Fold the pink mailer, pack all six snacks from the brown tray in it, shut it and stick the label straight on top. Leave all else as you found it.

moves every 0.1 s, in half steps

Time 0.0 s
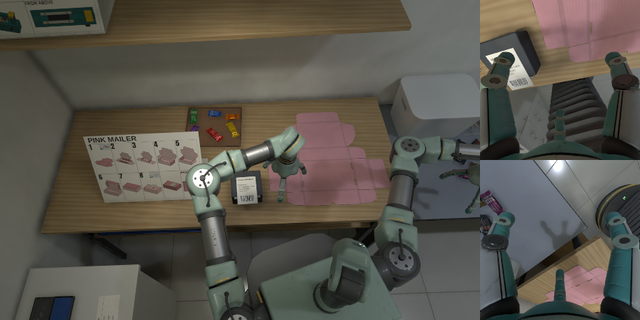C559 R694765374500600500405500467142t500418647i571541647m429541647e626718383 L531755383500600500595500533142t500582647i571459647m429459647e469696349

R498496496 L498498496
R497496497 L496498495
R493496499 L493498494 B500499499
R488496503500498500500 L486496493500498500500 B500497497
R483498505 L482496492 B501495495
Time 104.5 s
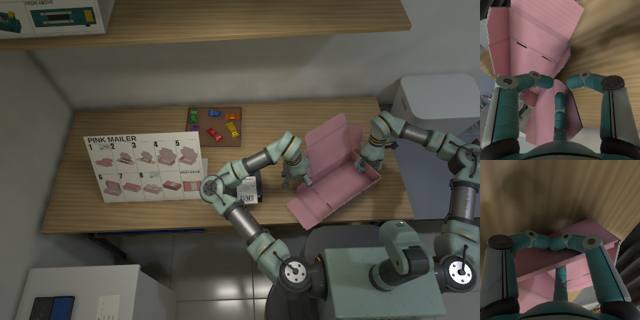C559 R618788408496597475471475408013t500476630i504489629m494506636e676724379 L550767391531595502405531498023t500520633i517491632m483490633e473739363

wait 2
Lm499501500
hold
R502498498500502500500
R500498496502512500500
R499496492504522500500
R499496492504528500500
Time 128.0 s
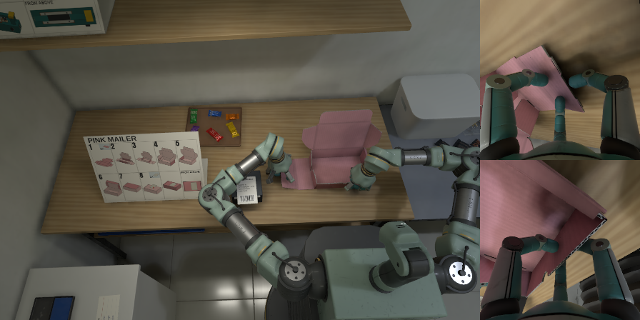C559 R603790391489599504504504400000t500489629i506504632m496504633e679726378 L537793407527596501404527496037t500524632i524486633m476486632e470749360

L552482502501500488500
L554440502500500472500
L548410500501500466500
R500524498494500499500 L544406502500500474500
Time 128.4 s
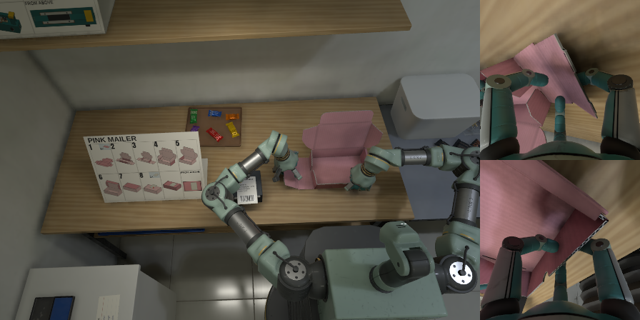C559 R603791391489599504504504400000t500489629i506504632m496504633e679726378 L546786407537593502407537496040t500529633i524486633m476486632e473750362

R500524498492500499500 L546420504501500488500
R500522500490500499500 L552432504500500500500
R502522502490500499500 L558442505499500506500
R502522500490500499500 L562448505499500508500
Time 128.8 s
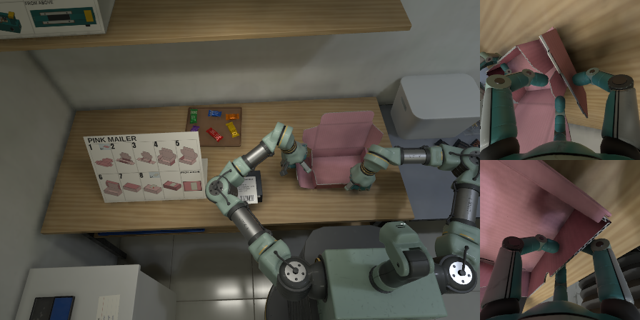C559 R603791391489599500504501400000t500490628i506505632m496504633e678726378 L554774408541591502409541496041t500529633i524486633m476486632e478744367

R502522500490500499500 L568458504499500510500t500498499
R500524500490502499500 L574466502499500510500
R500524500 L578476501499500512500
R500524500494500499500t500515491 L580486499501500510500t500498500
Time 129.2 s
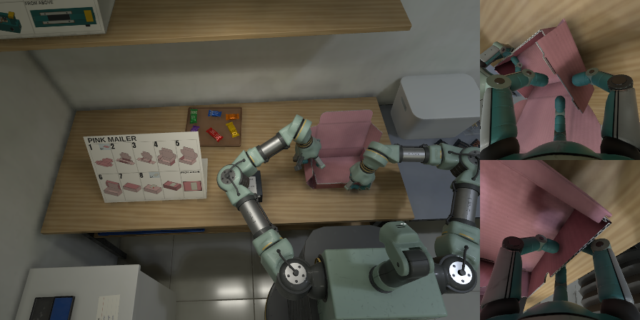C559 R603791391489599496504497400000t500490628i506505632m496505633e678726378 L565768409536593501407536496040t500529632i524486633m476486632e488738374

L580498499501500508500
L582506501501500506500
L554490501499500506500
L506452501
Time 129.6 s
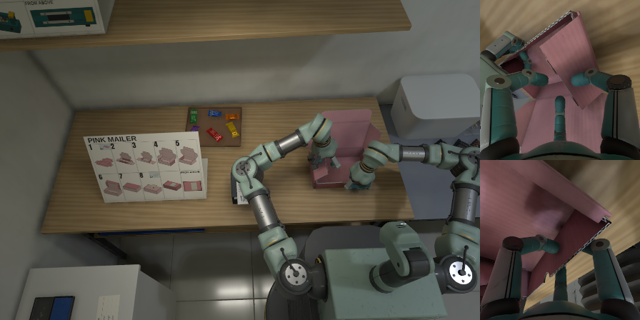C559 R603791391489599495505496400000t500490628i506505632m496505633e678726378 L578768409531595501405531496039t500528633i524486633m476486632e500735379

L450430500501500494500
L404436500502500482500
L379462502501500470500t500501500
L367488503501500462500e375562431
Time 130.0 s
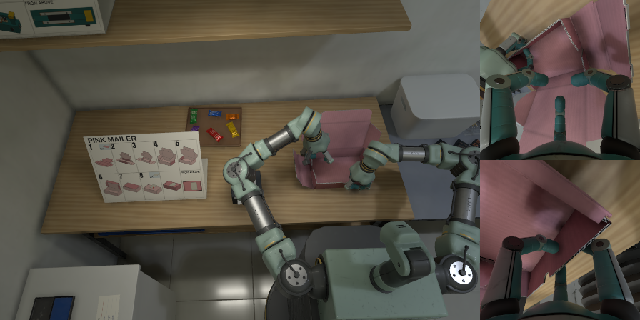C559 R603791391489599495505496400000t500490628i506505632m496505633e678726378 L567758409538593502408538496039t500527632i524486633m476486632e490732374

Re498508502 L365504503502500458500
L361512502502500456500
L373526503501500460500
L393552503501500468500
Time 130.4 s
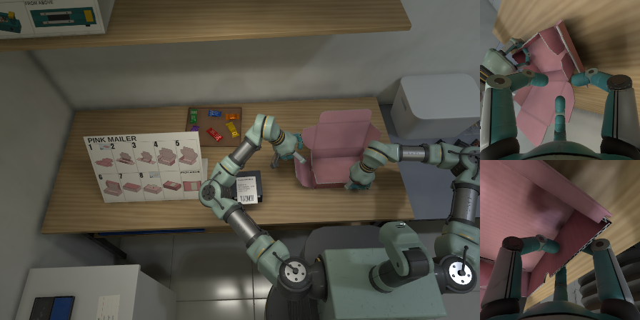C559 R603791391489599495504496400000t500490628i506505632m496505633e678725378 L545759409559580503420559497040t500528632i524486633m476486632e470744360

L430560500500500480500
L462544501
L488520499500500496500
L498504500
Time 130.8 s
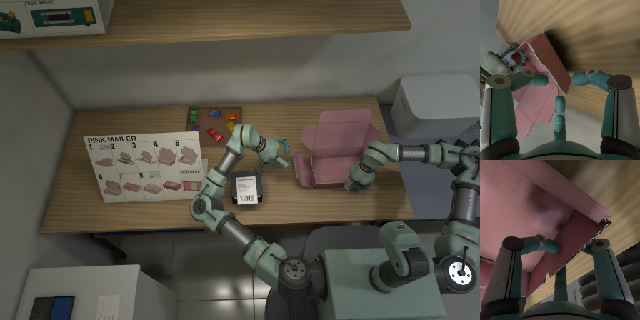C559 R603791391489599495504496400000t500490628i506505632m496505633e678725378 L536767410567575503426567497040t500528632i524486633m476486632e464751353

hold
hold
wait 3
L504498500
hold
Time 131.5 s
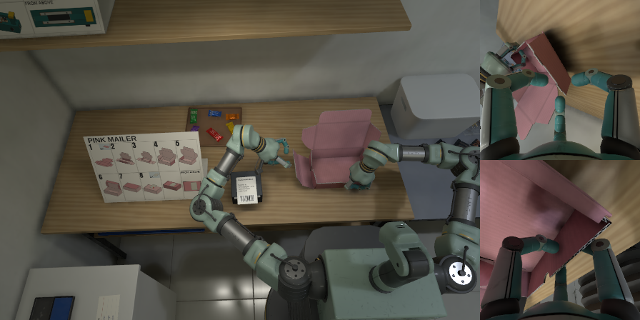C559 R603791391489599495504496400000t500490628i506505632m496505633e678725378 L536767410567574503426567497040t500528632i524486633m476486632e464751352

hold
hold
L500532502t500504500i504498500m496498500
L500562504t500507504i506497504m494496504
L512574503
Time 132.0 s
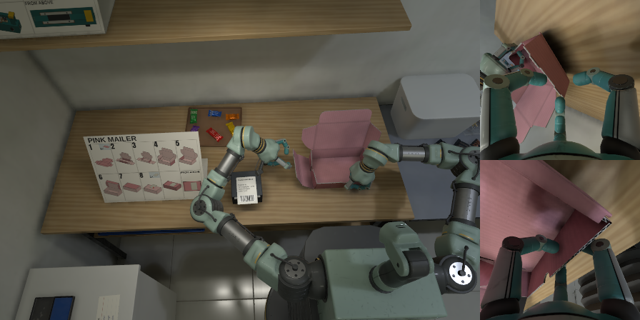C559 R603791391489599495504496400000t500490628i506505632m496505633e678725378 L536771410567575503426567497047t500532633i527484634m473485633e464753352

L526560502
L548532502
L566510504
L578494503
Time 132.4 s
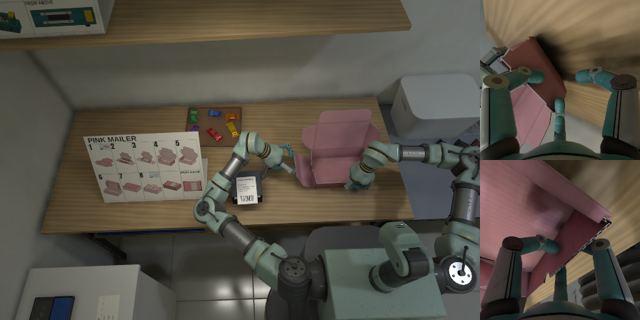C559 R603791391489599495504496400000t500490628i506505632m496505633e678725378 L542779410567574503426567497053t500535637i530483637m470482636e466758353

L584490503
L584492503
L584494503
L584496503
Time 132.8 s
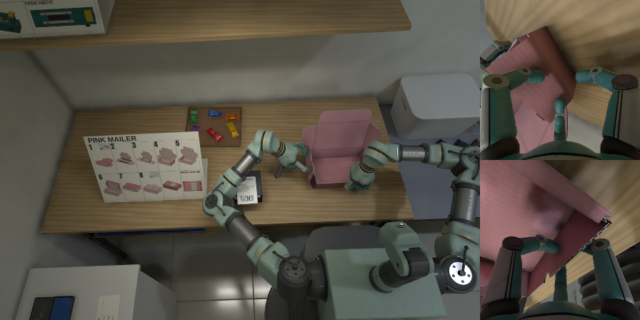C559 R603791391489599495504496400000t500490628i506505632m496505633e678725378 L556778411567575503425567497053t500535636i530483636m470482636e474759360

L584498503500500502500i500499500
L574506502499500512500
L560516503500500526500i501499500
L542530502499500540500
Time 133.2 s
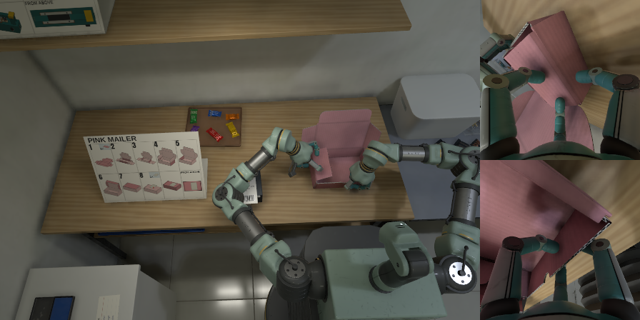C559 R603791391489599495504496400000t500490628i506505632m496505633e678725378 L568778412563578502422563497052t500535636i529483636m470483635e482758367

L528544500498500548500m499499501
L516552501498500548500
L508550501498500542500
L504536500500500528500m499501501
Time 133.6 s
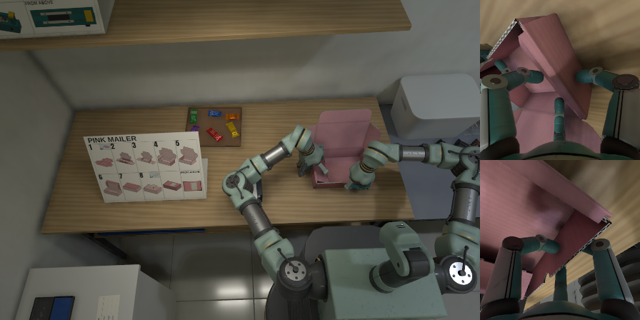C559 R603791391489599495505496400000t500490628i506505632m496505633e678725378 L571786412541591501409541497054t500535636i530481636m470481636e491751374

Lm499501500
Li501501500
L500502500500500502500m499502500
L500500500
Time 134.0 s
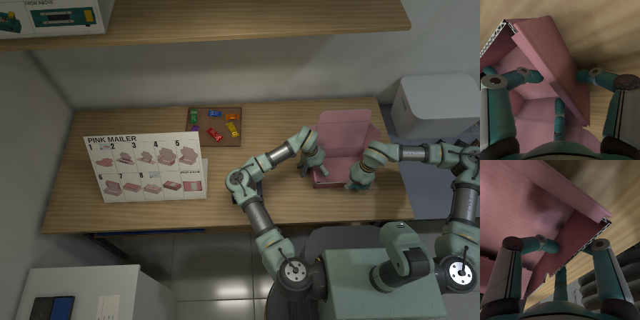C559 R603791391489599495504496400000t500490628i506505632m496505633e678725378 L571789412535594502406535497055t500535636i531482636m469482636e493750375

hold
Lt500499499i500501500
L498500502498500506500t500499500i494504497m506504497
L496498504494500522500i489507496m511506496
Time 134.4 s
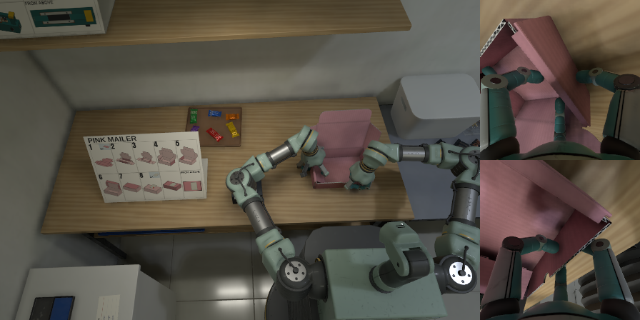C559 R603791391489599495504496400000t500490628i506505632m496505633e678725378 L571789412533594501406533496051t500535636i529483635m471483635e493749375

L491496507491502535500
L489496507490504545500i492505498m508505498
L487498509490504549500t500501500i489507499m511507499
L487498509490502549500t500499499i493505499m506505499
